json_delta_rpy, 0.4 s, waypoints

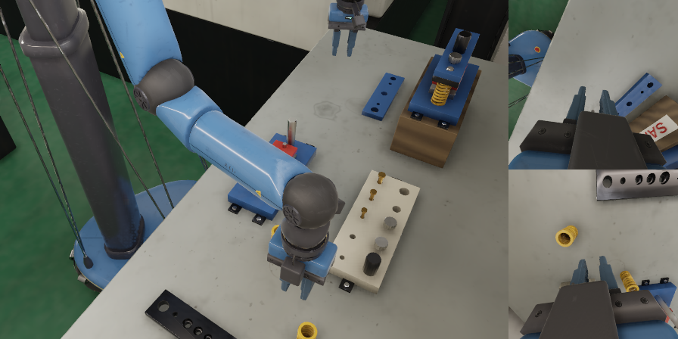R 392 -546 90, -1 -1 -100, -88 47 0, 25. L 566 153 105, 0 1 -100, 100 -10 0, 29. Base. Camera 312 -934 789, 1 69 -73, 100 -1 0

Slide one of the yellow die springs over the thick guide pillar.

{"right": {"position": {"x": 12.7, "y": -57.9, "z": 0.2}, "rotation": {"roll": 0.5, "pitch": -0.4, "yaw": 0.0}, "grip": 0.53}, "left": {"position": {"x": 0.6, "y": -0.1, "z": 0.1}}}
